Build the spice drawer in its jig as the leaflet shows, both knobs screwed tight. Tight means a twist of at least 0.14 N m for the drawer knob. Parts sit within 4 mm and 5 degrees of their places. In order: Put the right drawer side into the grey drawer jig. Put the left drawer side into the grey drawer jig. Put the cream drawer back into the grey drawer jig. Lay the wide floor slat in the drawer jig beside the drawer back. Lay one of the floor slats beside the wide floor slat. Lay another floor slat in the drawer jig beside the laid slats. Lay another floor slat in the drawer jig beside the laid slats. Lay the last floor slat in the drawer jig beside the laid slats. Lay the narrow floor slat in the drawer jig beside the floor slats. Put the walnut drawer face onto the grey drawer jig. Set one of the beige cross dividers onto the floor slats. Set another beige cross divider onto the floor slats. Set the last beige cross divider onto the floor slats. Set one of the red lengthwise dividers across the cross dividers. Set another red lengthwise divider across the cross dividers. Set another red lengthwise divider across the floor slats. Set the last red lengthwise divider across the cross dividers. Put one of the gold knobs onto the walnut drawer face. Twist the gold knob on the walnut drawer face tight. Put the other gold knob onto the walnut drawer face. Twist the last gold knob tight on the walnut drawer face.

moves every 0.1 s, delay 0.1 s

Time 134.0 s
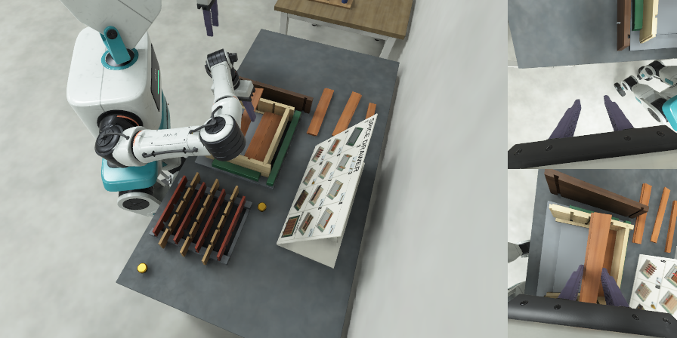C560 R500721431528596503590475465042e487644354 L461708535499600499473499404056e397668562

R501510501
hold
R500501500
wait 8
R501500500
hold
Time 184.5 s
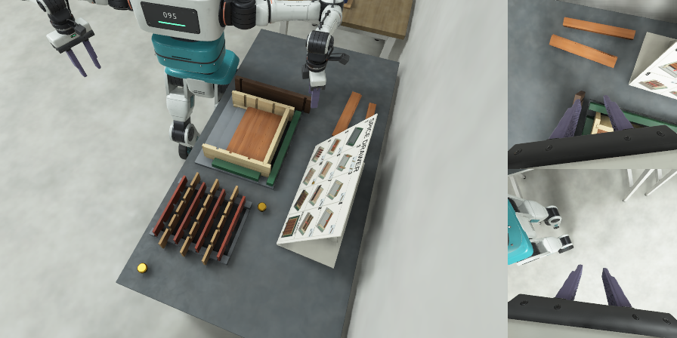C560 R355706472500600500431500427048e303656524 L560720452510599507507506400056e573673518

L519499504498483500500
L520499504498483500500e498488513
L520500503497482501500e497486513
L521500504497482501500e497486512
L521500504498483500500e497488510
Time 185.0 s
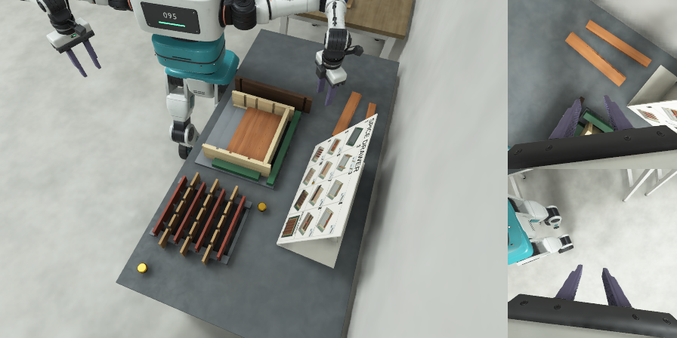C560 R355706472500600500431500427048e303656524 L571720455506600506540503408056e572667525

L522500504498483500500e497487509
L523501505498482501500
L524500504497482501500
L525501505498482500500
L526501505498482500500
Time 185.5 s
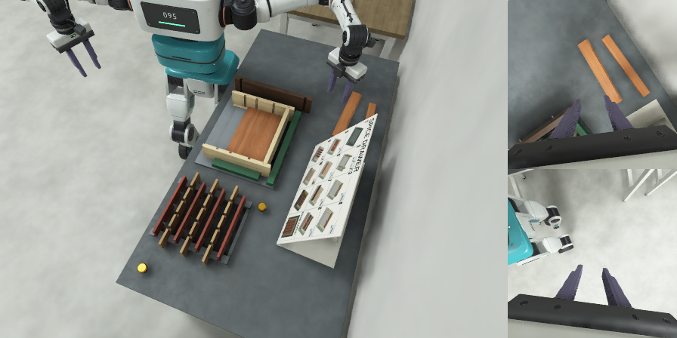C560 R355706472500600500431500427048e303656524 L584720457503600503568500427056e570662529

L527504505498483501500
L527508505498483501500
L525518504498485500500
L521528503498488500500
L513532502499493500500
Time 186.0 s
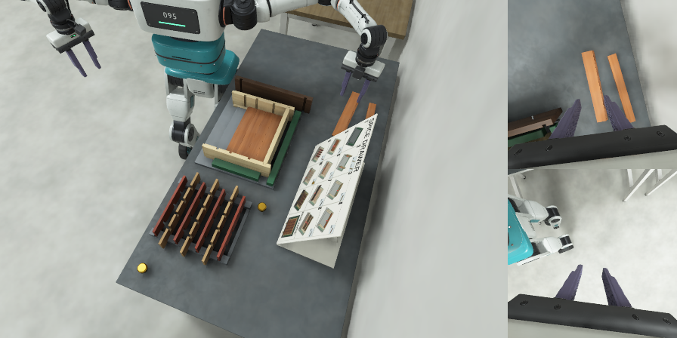C560 R355706472500600500431500427048e303656524 L599728460500600500588500453056e570663530

L505532501499497499500
L501528500
L500522500
L500516500
L500510500500500500500
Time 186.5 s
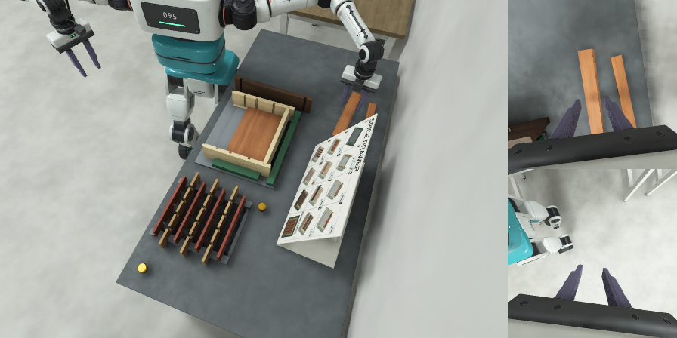C560 R355706472500600500431500427048e303656524 L601741461501600499589499455056e570664530

L499505500
hold
L500500500
hold
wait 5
L500505500
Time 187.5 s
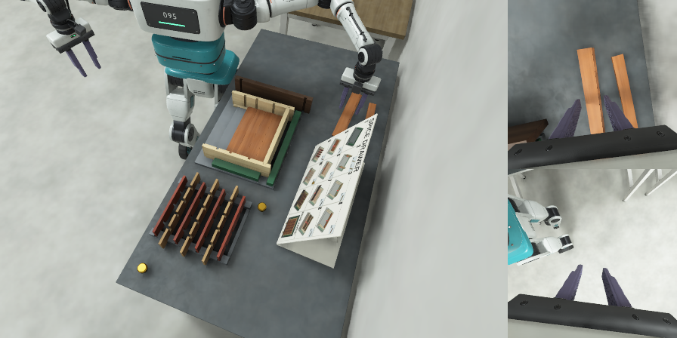C560 R355706472500600500431500427048e303656524 L601743461501600499589499455056e571664530

L500510499e501505499
L500512499
L501512500
L501509501
L500505500
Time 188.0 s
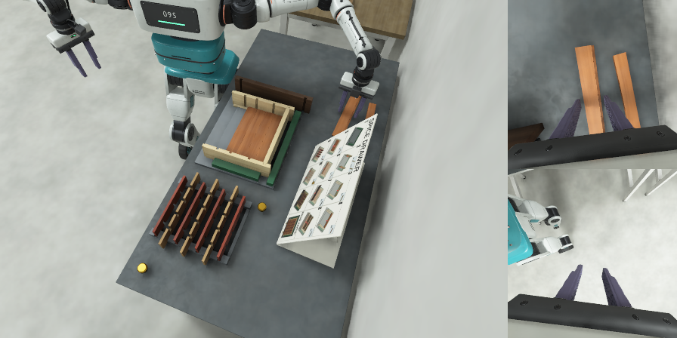C560 R355706472500600500431500427048e303656524 L601748461501600500589499455056e571666529

L500503500
hold
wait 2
L500500500
L500502500
hold
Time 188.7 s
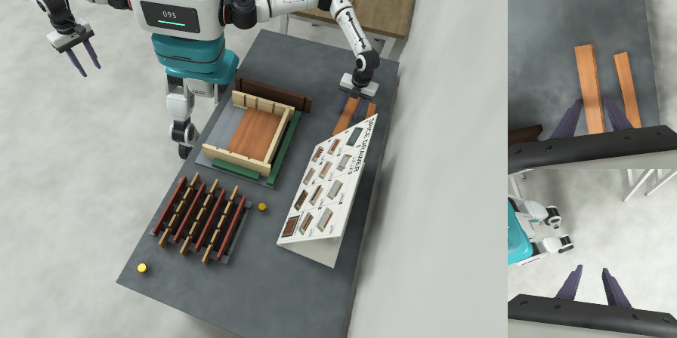C560 R355706472500600500431500427048e303656524 L601749461501600499589499455056e571666529

L500502500
L500502500
L500502500
L500502500
L500502500
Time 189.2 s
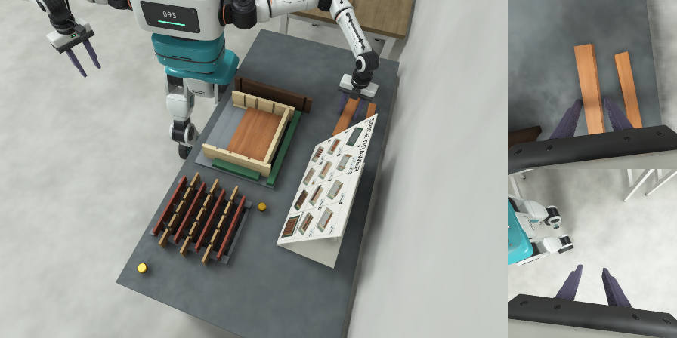C560 R355706472500600500431500427048e303656524 L601751461501600499589499455056e571666529

hold
L500501500
L500502500
L500502500
L500502500
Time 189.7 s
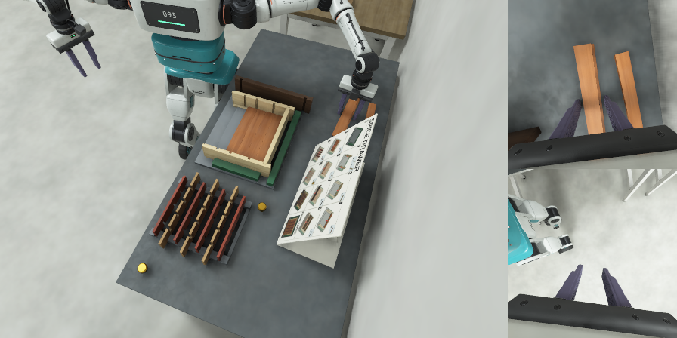C560 R355706472500600500431500427048e303656524 L601751461501600499589499455056e571666528

hold
L500500500
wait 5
L500500500500500500460
L500500500500500500460
L500500500500500500460
hold
hold
hold
hold
L500500500500500500460
L500500500500500500490
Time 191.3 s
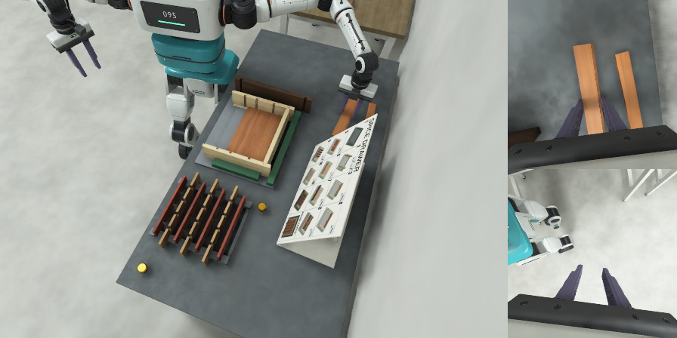C560 R355706472500600500431500427048e303656524 L601751461501600499589499455042e571666528

L500500500500500500490
L500500500500500500490
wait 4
Le500495498
Le500488496
Le499483494
Le499481492
Le499482492
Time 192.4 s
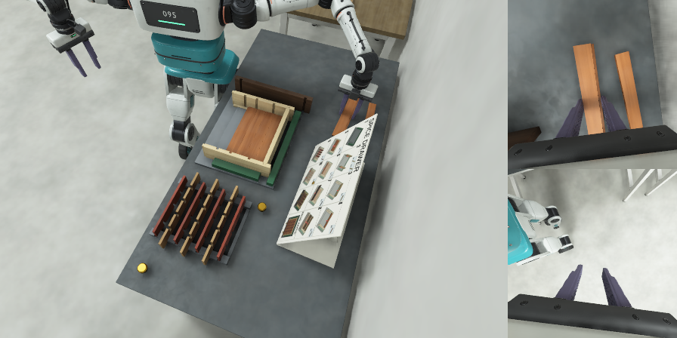C560 R355706472500600500431500427048e303656524 L601751461501600499590499455042e571661527

Le498482491
Le498483491
Le497484491
Le497483489
L500500500e497485489
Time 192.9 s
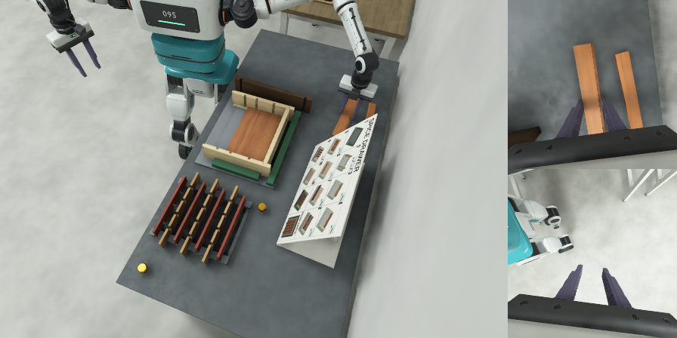C560 R355706472500600500431500427048e303656524 L601751461501600499589499455042e570652522

Le497485488
L500498500e496487491
L500491500
L500480500
L500468500
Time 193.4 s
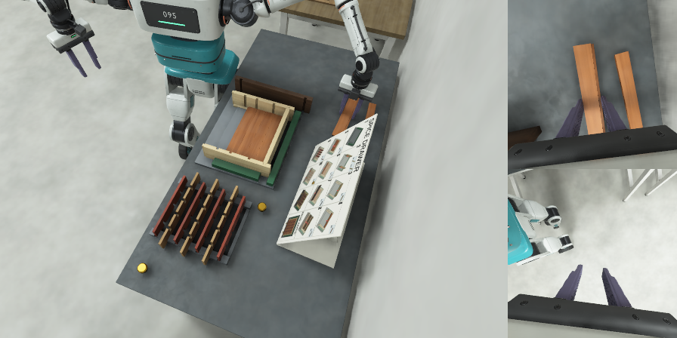C560 R355706472500600500431500427048e303656524 L601750460501600500589499455042e568645518

L500459501e495490513
L500454501500501500500
L495454500501503500500
L483461497502509501500
L474471495502514501500
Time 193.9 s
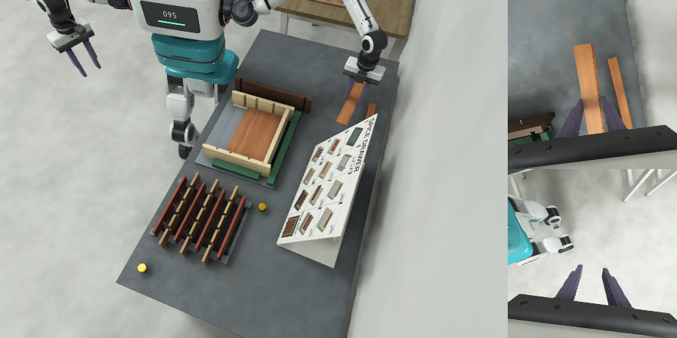C560 R355706472500600500431500427048e303656524 L600728461502600499588498453042e564638524

L469485494503517501500
L468495494503517501500
L469499494503518501500
L470499495503518500500
L471499496502518500500
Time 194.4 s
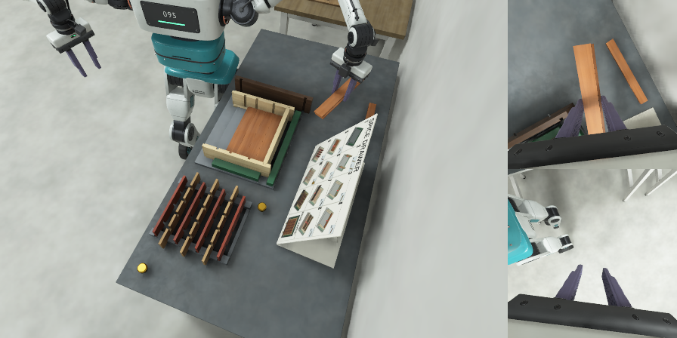C560 R355706472500600500431500427048e303656524 L584720457501600504570502429042e562634525

L473500496502518501500
L475500496503518501500
L475500496503518501500
L476500496503518501500
L477500496503518501500
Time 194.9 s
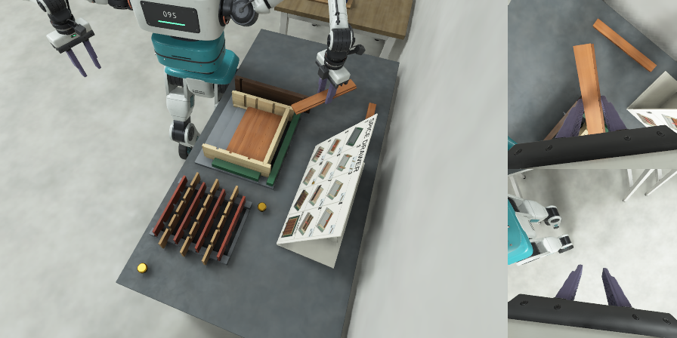C560 R355706472500600500431500427048e303656524 L569720455503600508542506409042e563635522

L477500496503518501500
L478499496502518501500
L478499496502517500500
L479499496503517500500
L480500496503518501500
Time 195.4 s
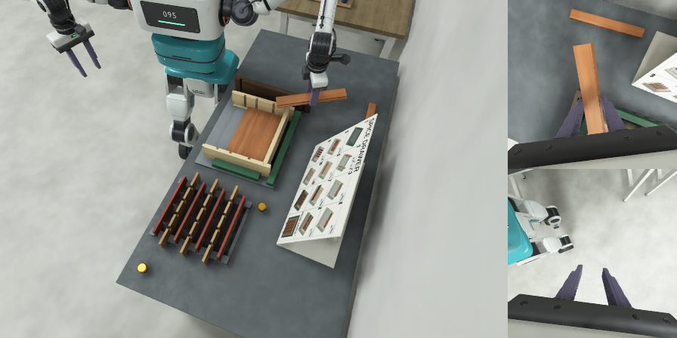C560 R355706472500600500431500427048e303656524 L556720452506599512509511401042e565637517

L481499496503518501500
L481499496503518500500
L480499496503518500500e502504484
L480500496503518501500
L480500497502518501500
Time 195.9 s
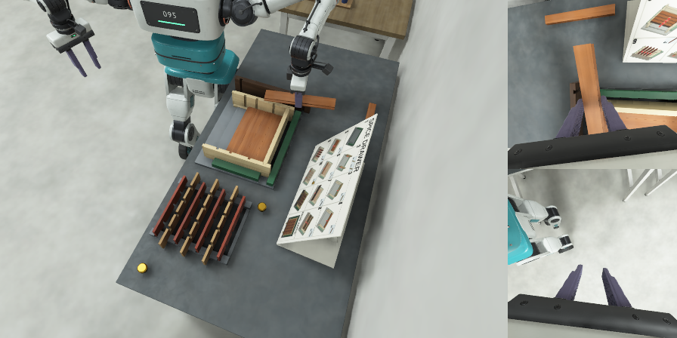C560 R355706472500600500431500427048e303656524 L545719450511598515475517405042e567640509

L481500497502518501500
L481499497503518501500
L481499496503517501500e502514479
L480500495503518500500e498507478
L479500495503518500500e494498478
